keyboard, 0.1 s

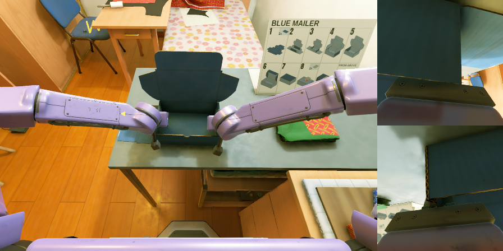R 112 540 388, 2 82 58, -100 0 4, 13. L -116 546 417, 3 79 61, -100 0 4, 7. Base. Head 0 55. Camera 572, 0 82 58, 100 0 0

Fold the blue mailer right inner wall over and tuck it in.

R> f2 x13 L> x7
